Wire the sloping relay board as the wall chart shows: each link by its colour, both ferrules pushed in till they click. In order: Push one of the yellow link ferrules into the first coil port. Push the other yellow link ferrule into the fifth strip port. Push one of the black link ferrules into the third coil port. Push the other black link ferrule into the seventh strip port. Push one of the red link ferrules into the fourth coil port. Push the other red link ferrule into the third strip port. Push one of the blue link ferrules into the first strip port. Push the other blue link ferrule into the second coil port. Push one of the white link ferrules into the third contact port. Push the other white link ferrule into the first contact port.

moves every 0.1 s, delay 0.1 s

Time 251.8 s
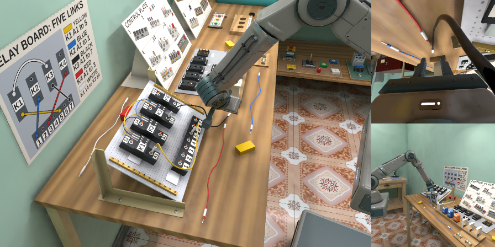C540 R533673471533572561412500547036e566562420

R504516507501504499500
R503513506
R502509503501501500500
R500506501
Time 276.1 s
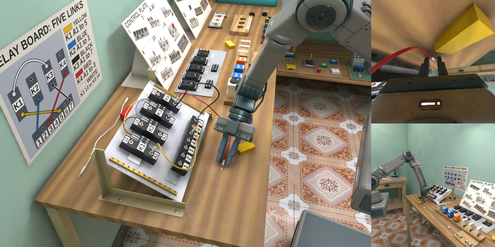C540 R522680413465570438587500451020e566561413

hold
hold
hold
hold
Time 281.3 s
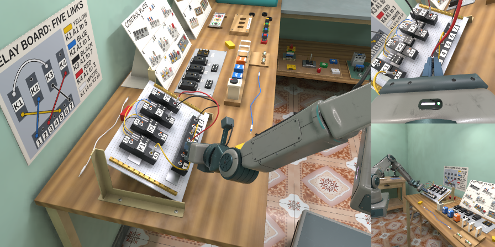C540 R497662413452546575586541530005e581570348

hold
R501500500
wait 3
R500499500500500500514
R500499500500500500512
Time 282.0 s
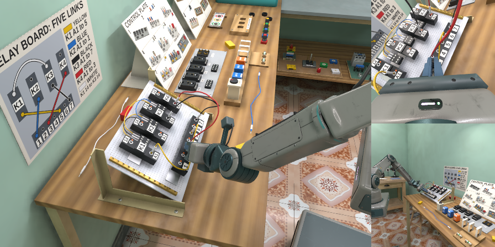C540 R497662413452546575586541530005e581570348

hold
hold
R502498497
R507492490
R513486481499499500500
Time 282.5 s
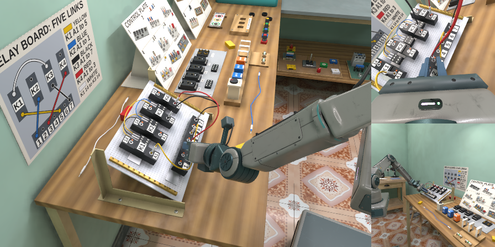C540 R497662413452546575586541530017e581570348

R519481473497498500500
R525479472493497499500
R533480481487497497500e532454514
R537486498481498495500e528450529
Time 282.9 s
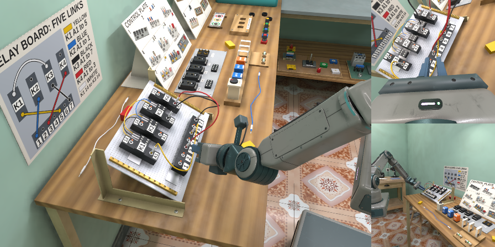C540 R503656404451548572586542531017e590559348

R534496518475500494500e517452546
R528505531470501494519e507458558
R524508535467502495500e502464566
R521506530470502497500e501471568
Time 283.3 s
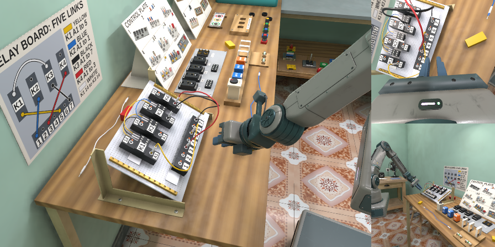C540 R517652405453570553588543520017e598540364

R515504523478502500500e500481557
R511504517484502501500e500488547
R509504514487502500500e501491545
R509504515488502500500
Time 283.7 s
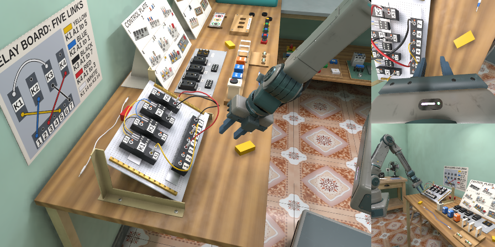C540 R525654417456587523589545500036e599531387

R509504515488502500500
R510504513488502501500
R510503515488502501500e508498553
R510504513488502501500e510501557
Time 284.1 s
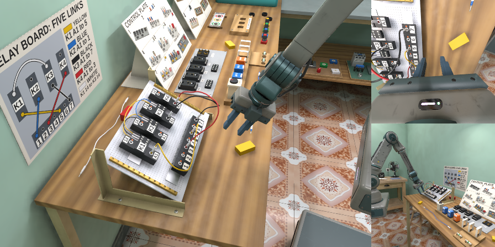C540 R529656423456589509589545489036e600528406

R509503516488503501500e514503559
R510503516488502501500e514505551
R512505519484503501500e511506542
R516508526478504501500
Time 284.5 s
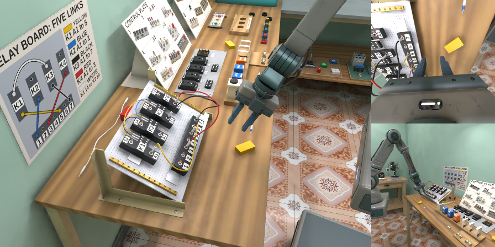C540 R532657429455589496588543479036e605529428

R519509531473504500500
R521509533470504498500
R522510534470502495500
R523512536471499492500
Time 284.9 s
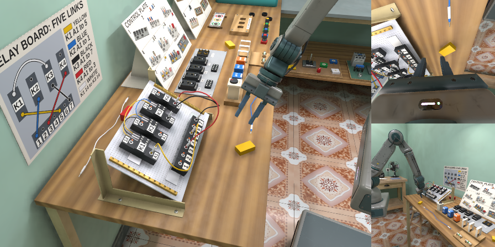C540 R540660440454582467586532460036e606534443

R523515534476498491500
R521518530484499492500
R514520520491499493500
R506521508495498495500
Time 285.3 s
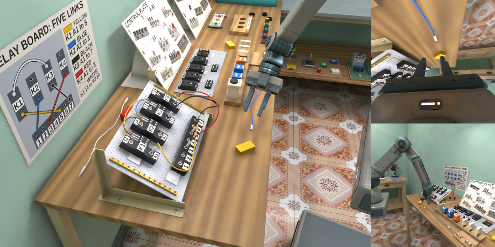C540 R549666454464571440589507454036e602547459

R501517500498498497500
hold
R500502500
hold
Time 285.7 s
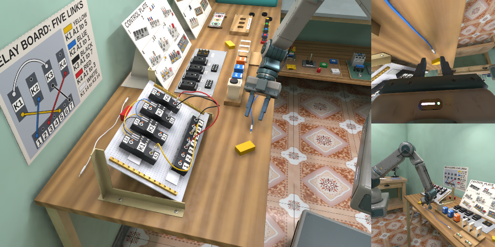C540 R551672456469570436590500456036e598554463

R499500500
hold
hold
R498507495500500500484
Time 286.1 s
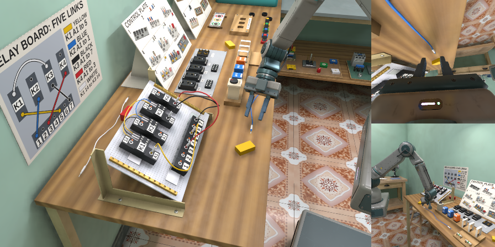C540 R551672456468570436590500456036e598554463

R497513491
R497515491
R498513494
R499510497
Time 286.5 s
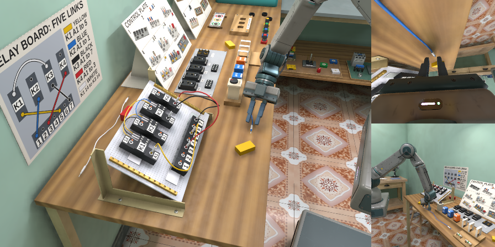C540 R550676454469570436590500456020e596556464

R499507499
R499504500
R500501500
R500501500500500500480
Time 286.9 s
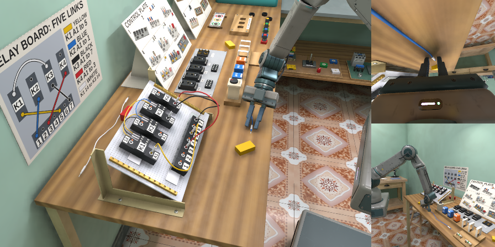C540 R549680453469570436590500456020e595559465

hold
hold
hold
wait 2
R498489498502499501500
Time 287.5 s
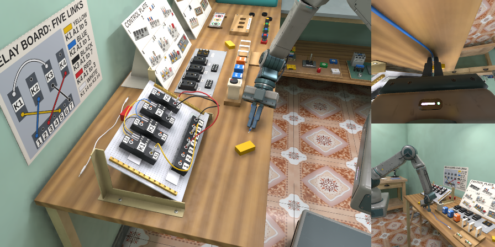C540 R549680453468570436590500456005e595559465

R496476495504498502500
R491465488506495504500
R486461482509492506500
R480459475514488508500
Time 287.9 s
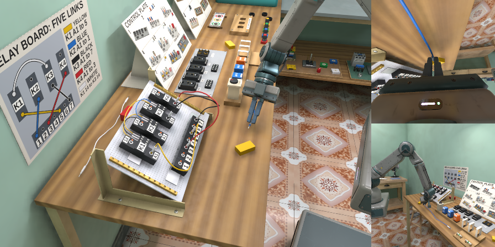C540 R547671451468572439591505459005e598551460

R477457471519486510500
R476459469523485512500
R477462470525484513500
R479465472526484513500
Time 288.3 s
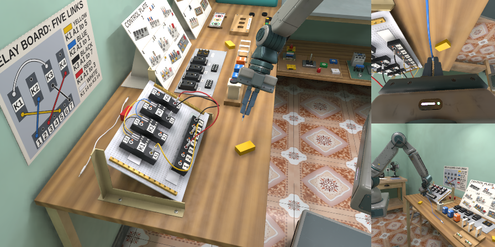C540 R538654439468582453595526481005e603535441

R480467473526485514500
R480468473526485515500
R480468472526485515500
R480468470525485516500
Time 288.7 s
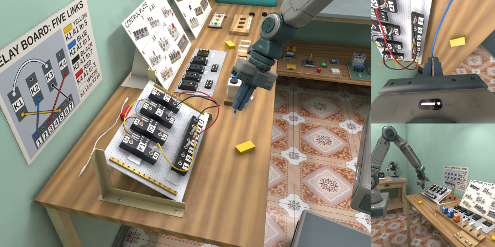C540 R530640428458588477587546516005e612525423

R479467469525485517500
R480467468524486518500
R480467466523486518500
R481467463522486519500
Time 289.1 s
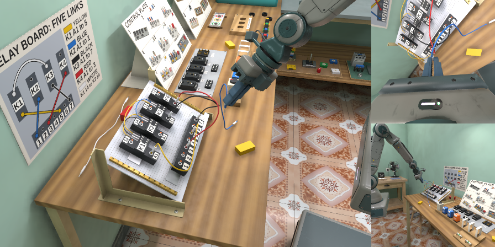C540 R521626415440580497568552551005e621520411

R481466459522485521500
R482467455521485522500
R483469449520485522500
R484482444519486520500
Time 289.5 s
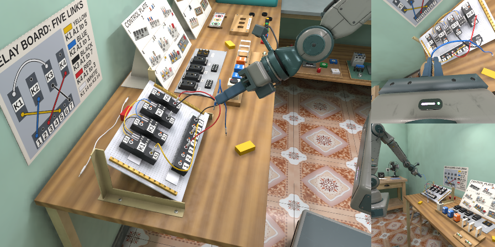C540 R513613398419559504539547579005e625519403

R485498445517487518500
R485526468517491514500
R486550496518497509500
R487562520518502506500
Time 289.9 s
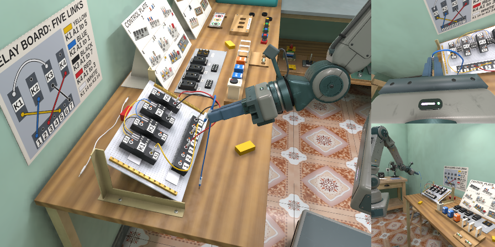C540 R507612378407536501513531594005e614522397

R488561530517505504500e436540483
R489557532514506502500
R489553530512506500500
R490546525508505499500
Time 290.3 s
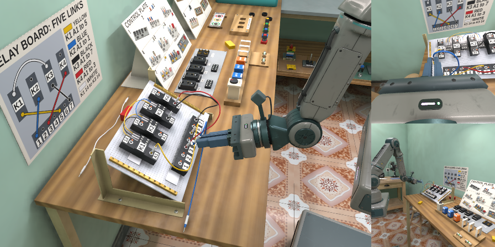C540 R502634387405529512516510598005e587538391

R491539519504504498500
R491531513501504498500
R491525508
R493515504500501499500
